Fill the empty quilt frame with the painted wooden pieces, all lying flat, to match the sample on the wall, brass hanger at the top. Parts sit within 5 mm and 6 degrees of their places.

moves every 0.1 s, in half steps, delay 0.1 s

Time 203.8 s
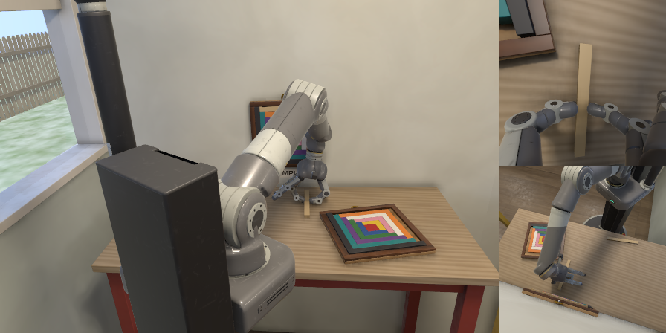C524 R542680566483598489402485512014t500480658i530624657m500517661r470619662e531563491

Rt500502499i500493506m500495498r500498501
R501492498i500492506r500496503
R501484498i500492506r500498501
R500476500t500503499i500492506r500501499
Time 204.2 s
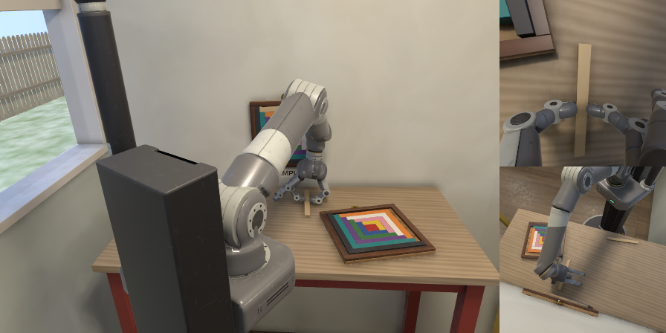C524 R542679566483598488402485512012t500479658i530617663m500515660r470614666e531563491

R500470500i500492505r500502498
R503468499i500495503
R508470496
R523468484499498502500i500498501m500496498
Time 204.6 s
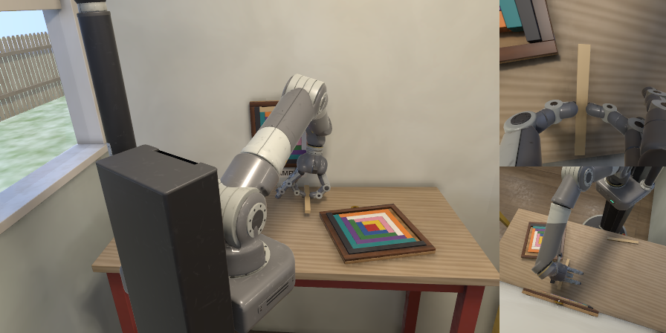C524 R543673565483598489402485512012t500480658i530607670m500515660r470609670e531559489

R541470472500496500500
R565480457500494500500
R581488448500492500500
R591496441497492501500
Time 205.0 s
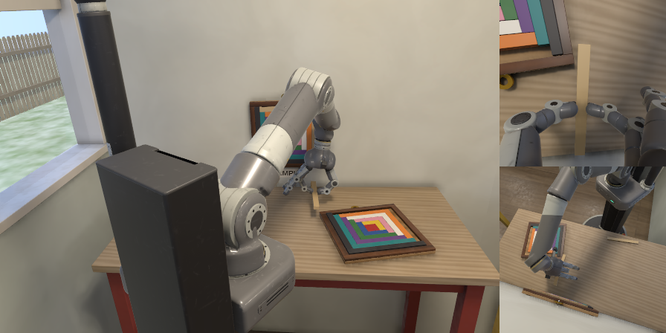C524 R551667560484598489402485509012t500480658i530606671m500515660r470608670e534554484

R594498440498492499500
R594500440500492500500
R595500439500492500500
R595500439498492499500
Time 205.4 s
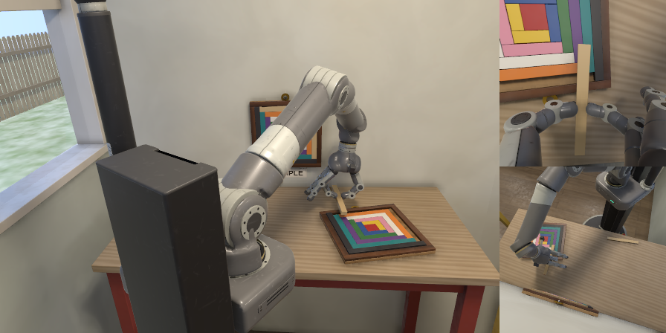C524 R571667546484598487401485503012t500480658i530606671m500515660r470608670e543553477

R594500440498492499500
R592500439500492500500
R594500440500492500500
R591502441500492500500
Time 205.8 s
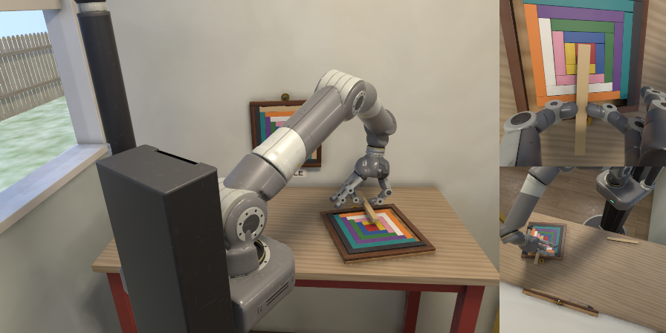C524 R592667533485598486401485497012t500480658i530606671m500515660r470608670e551556470

R589504444499492497500
R574510451499494497500
R559512463500494500500
R540510474
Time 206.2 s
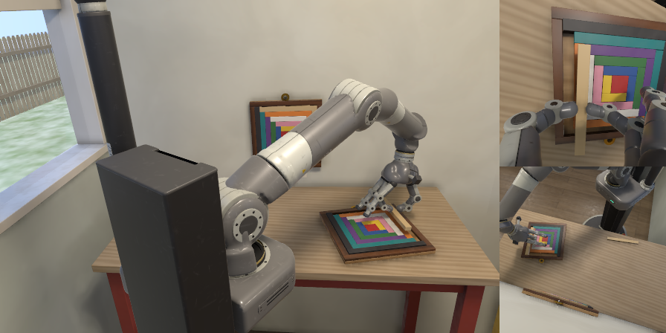C524 R611668520486598485402485491012t500480658i530606671m500515660r470608670e558561465

R525506485
R509502494
hold
R500500500
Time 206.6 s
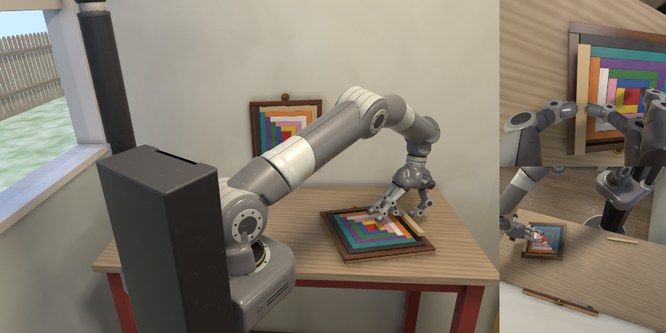C524 R617670516486598485402484490012t500480658i530606671m500515660r470608670e561564463

hold
hold
R500506500
R501512498
R499516497
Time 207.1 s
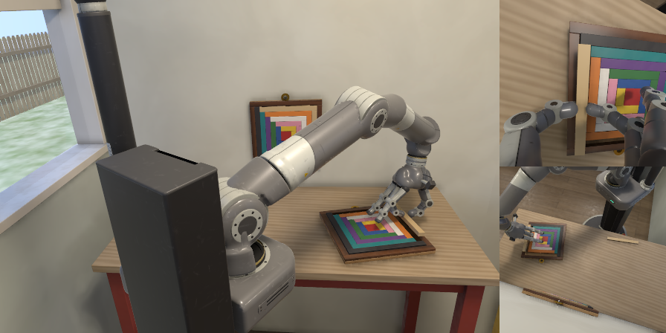C524 R617670516486598485402485490012t500480658i530606671m500515660r470608670e561564463

R499514497499500497500
R495510494
R490504490500500500500
R493506493
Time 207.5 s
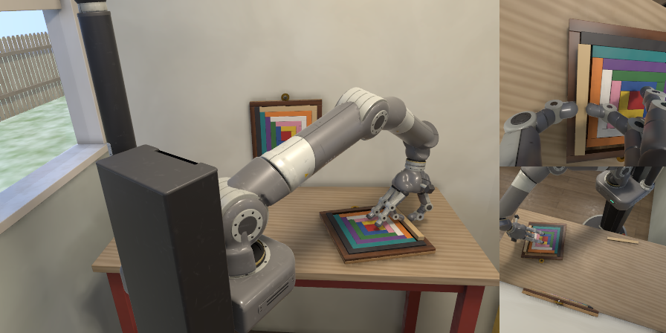C524 R616673515487598484402486490012t500480658i530606671m500515660r470608670e561565463

R499512497
R500512500
hold
hold
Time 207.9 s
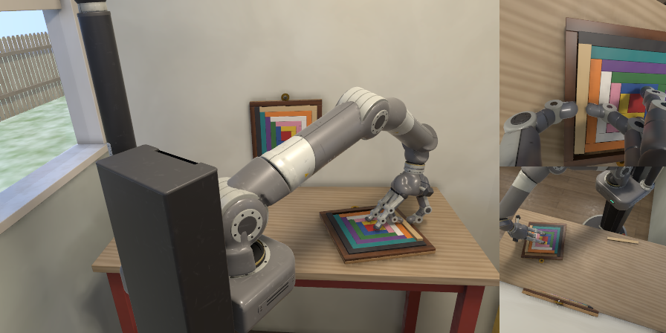C524 R616675515487598485402485490012t500480658i530606671m500515660r470608670e561565463

Rm500497499r500505497
Rt500501500m500499500r500502499
Rt500499500m500501500r500499500
Rt500497500m500502500
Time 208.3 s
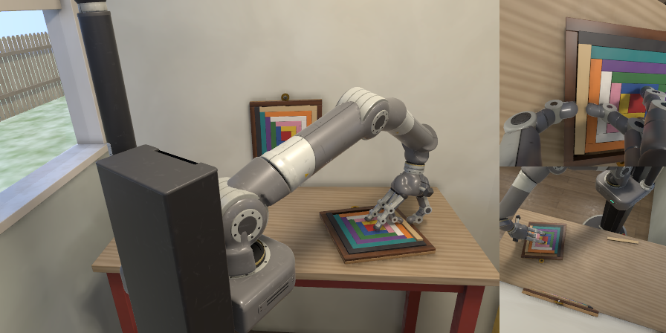C524 R616675514487598485402485490012t500480658i530606671m500515661r470611668e561565463

Rt500496500m500504500r500498501
Rt500497500i500508495m500505500r500508495
Rt500499500i500513491r500511492
Ri500514490r500512491
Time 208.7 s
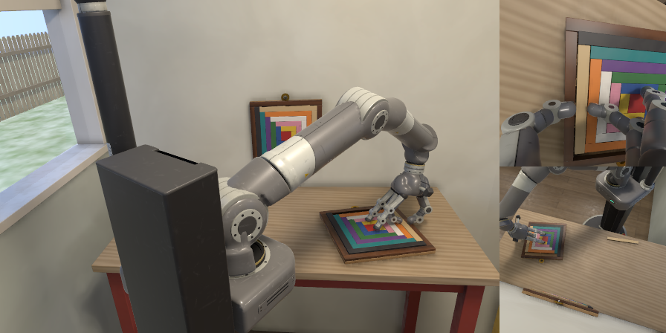C524 R616675514487598485402485490019t500477658i530607670m500519661r470610669e561565463

R500498500i500511492r500505496
R500486500i500507495r500505496
R498474499i500503497r500505496
R488470497500506500500i500501499r500505495
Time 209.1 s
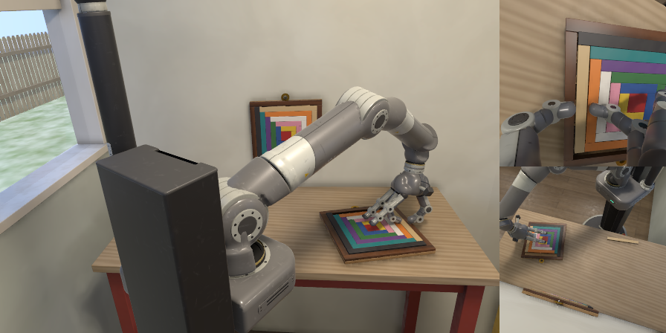C524 R616673515487598485402485490021t500477658i530624658m500521661r470620661e560563462

R470472494500512500500i500503497
R446478490500518500500i500503497r500504496
R422486486500526500500i500504496
R402494484500530500500e459426486
